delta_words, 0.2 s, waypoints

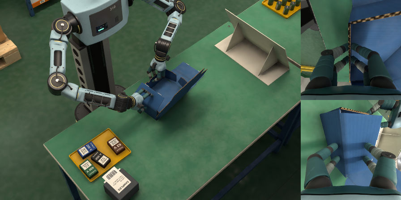R -45 1605 1220, 51 65 56, 44 -76 48, 60, tips 19 -38 131, 19 39 131, -19 38 131, -19 -38 131. L 3 1647 1400, -21 95 -23, 75 0 -67, 0, tips 19 6 130, 19 -6 130, -19 -7 131, -19 5 131. Base. Camera 2500, -1 80 61, 100 1 0

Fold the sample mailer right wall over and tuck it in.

R right 4 down 8 away 4 tipnear 7 tipleft 6t500500500i500500500m500499500r500500500 L down 3 tipaway 0t500481490i500535474m500536472r500461466 B500500500
